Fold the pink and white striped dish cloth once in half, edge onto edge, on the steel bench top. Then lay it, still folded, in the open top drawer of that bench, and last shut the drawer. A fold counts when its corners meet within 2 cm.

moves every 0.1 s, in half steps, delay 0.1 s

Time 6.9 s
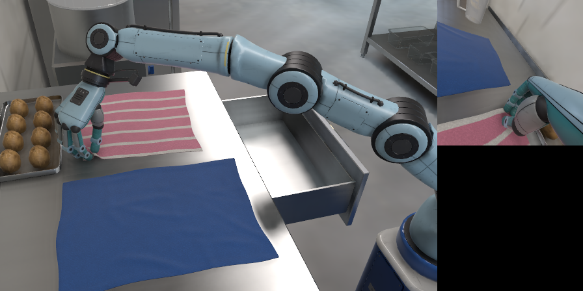C539 R428661445500600501445500417006t518544648i525568649m505568649r485567645l467569630e545612445

Rt500505500i500495500m500495500r500494500l500495500
Rt500505500i500495500m500495500r500494500l501495500
Rt500506500i500495500m500495500r500494500l501494500
Ri500494500m500495500
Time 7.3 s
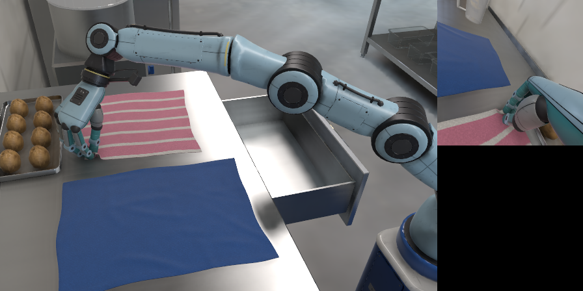C539 R428661445500600500445500417000t517547649i525564650m505563650r485560645l467563630e545612445

Rt500503499i500493499m500494500
Rt502521493i499488496m500494497
Rt504538483i498480491m501490494
Rt507551473i497474487m501487492
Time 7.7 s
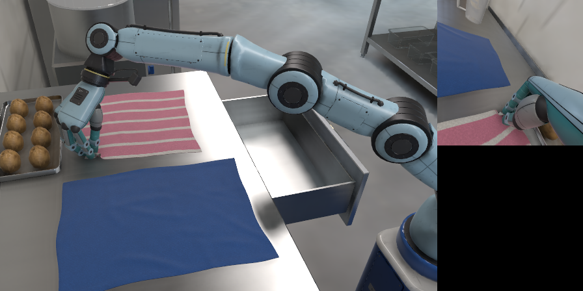C539 R427661445500600501445500417000t518547650i526562650m504560650r485557645l468559630e545612445

hold
Rm502489494
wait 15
R504500511500498500500
R509494527500496500500
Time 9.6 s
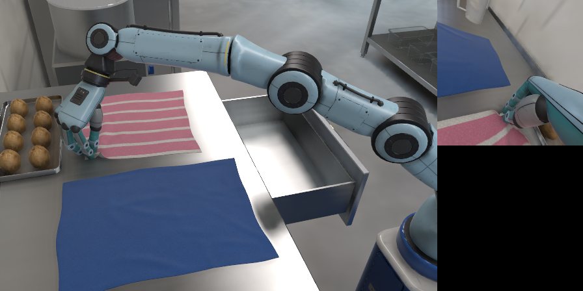C539 R428661445500600500445500417000t518550649i526563650m502558648r485557645l468559630e545612445

R516480556500492500500
R524464581500488500500
R528456589500486500500
R529458584500486500500
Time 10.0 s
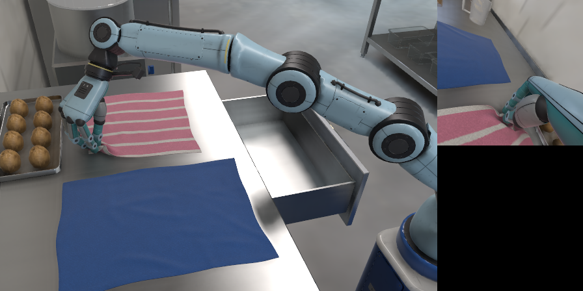C539 R429659452500600500448500415000t518550649i526563650m502558648r485557645l468559630e545613449

R525464575500486498500
R529468570
R534474565500496498500e508502535
R543478557500502498500e537442524
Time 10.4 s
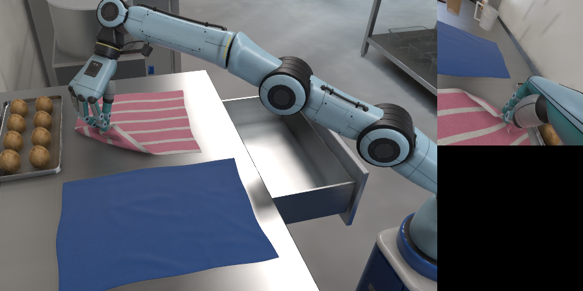C539 R433653464499600500454500411000t518550649i526563650m502558648r485557645l468559630e543622457

R546478555500506500500
R550482552500516500500
R558486551500528500500e587364501
R569488549502538500500
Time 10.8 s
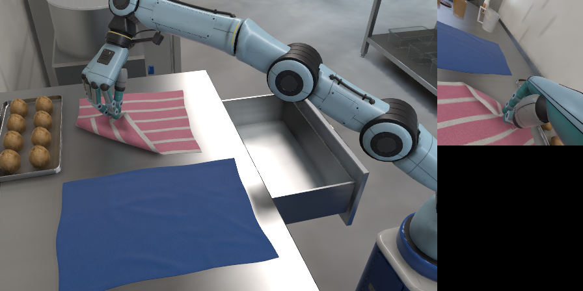C539 R440650473500600500452500412000t518550649i526563650m502558648r485557645l468559630e549612460

R584492548502544500500
R594494548502548500500
R600496547500552500500
R600496547500554500500
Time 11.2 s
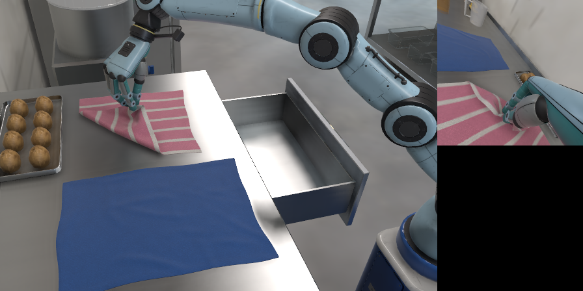C539 R451648480500600500434500425000t518550649i526563650m502558648r485557645l468559630e565589459

R597498544502554500500
R594498536502552500500
R587500523502552500500
R579502510502552500500
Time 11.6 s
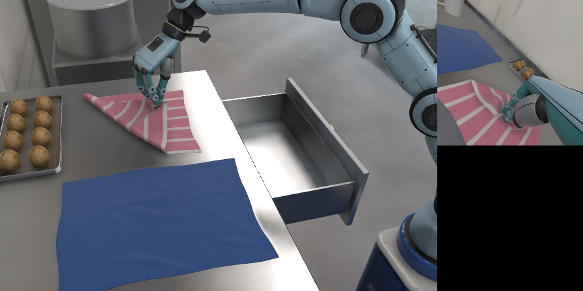C539 R466648487500600499415500447000t518551649i526563650m502558648r485557645l468559630e583574455

R570504492502552500500
R561506477502552500500
R553508464502552500500
R543508454502554500500
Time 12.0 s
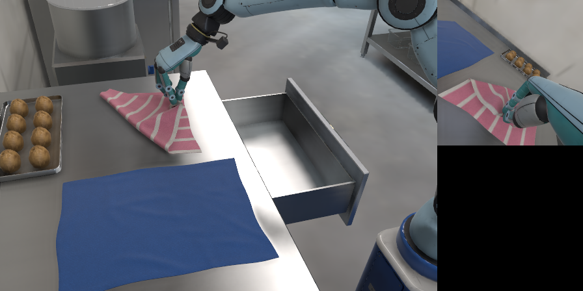C539 R478649488500600499404500472000t517551649i526563650m502558648r485557645l468559630e597564448

R533510447502554500500
R524510441502552500500
R516508438500550500500
R510508443500544502500
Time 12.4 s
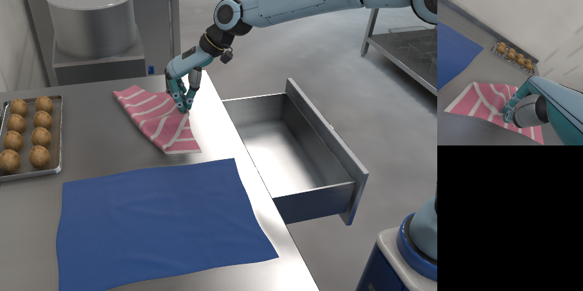C539 R484650480501600500400501501000t517551649i526563650m502558648r485557645l468559630e606558439

R504506455500534502500
R503504469500522502500
hold
R501500492
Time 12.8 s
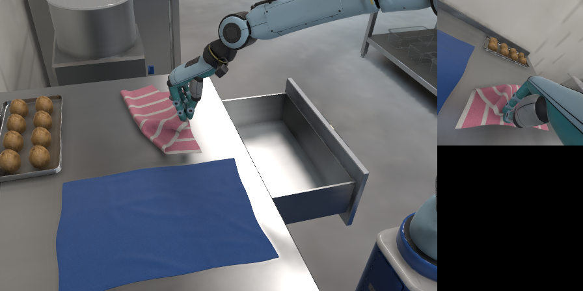C539 R485652472500600499402500521000t517551649i526563650m502559648r485557645l468559630e610556433

R499500496502502500500
hold
hold
hold
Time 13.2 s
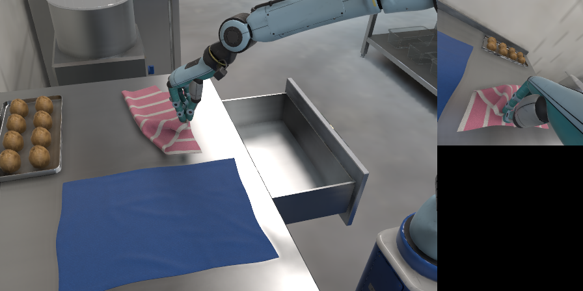C539 R485652471500600500403500523000t517551649i526563650m502559648r485557645l468559630e610555432

hold
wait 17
R497490496498502498500
R490480492497506494500
R476464480496512490500
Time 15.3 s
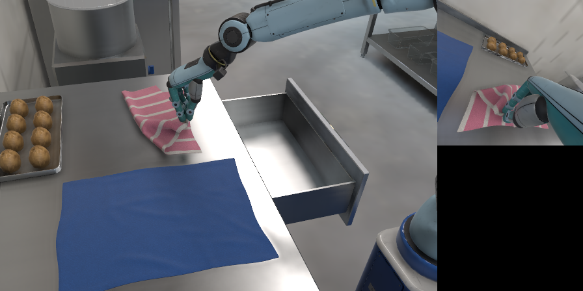C539 R485651471500600500403500524000t517551649i526563650m502559648r485557645l468559630e610555432

R460454470498514488500
R444456459498516486500
R435466453498512488500
R440480458498510490500
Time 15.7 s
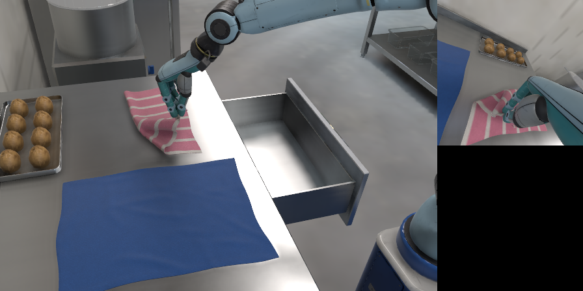C539 R479645467506600498405507531000t517551649i526563650m502559649r485557645l468559630e607556431

R453488466499506494500
R472492479
hold
hold
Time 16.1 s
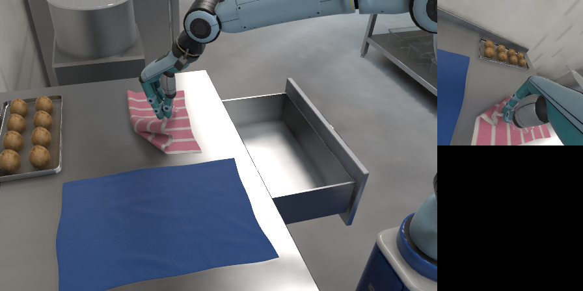C539 R472643462510599497406510534000t517551649i526563650m502559649r485557645l468559630e599558430

hold
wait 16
R495494505
R488488510500502502500
R475476521501502504500
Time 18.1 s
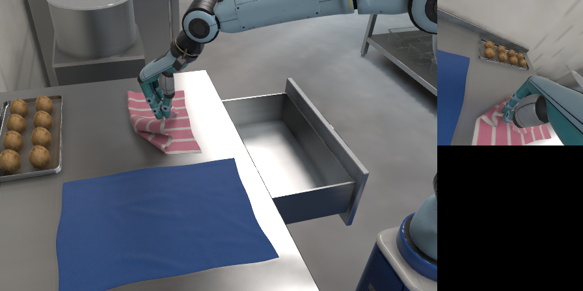C539 R471642462509600497406510534000t517551649i526563650m502559649r485557645l468559630e599559430

R464466529501500506500
R453458531501500508500
R444456530504500510500
R436460519504500510500
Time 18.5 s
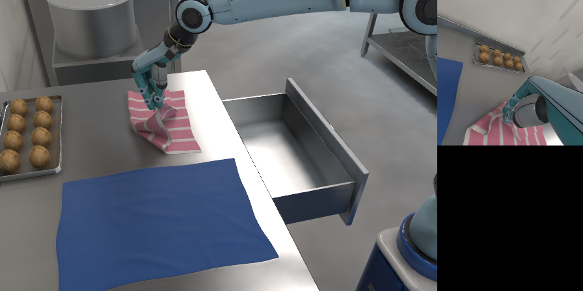C539 R465638466507600497406507534000t517551649i526563650m502559649r485557645l468559630e596560432

R435466509504500511500
R443476500
R457484497503500508500
R475490498
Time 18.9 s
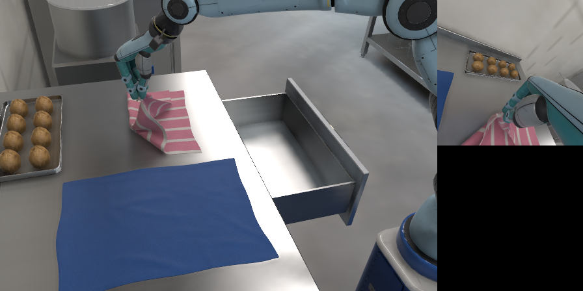C539 R456632467502600499406502534000t518551649i526563650m502559649r485557645l468559630e590563433

hold
hold
hold
hold
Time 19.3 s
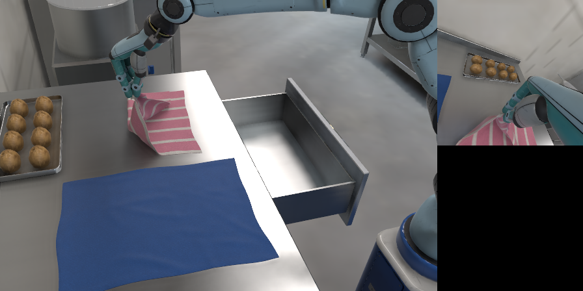C539 R453632467500600500406500534000t517551649i526563650m502559649r485557645l468559630e588564433

hold
hold
hold
hold
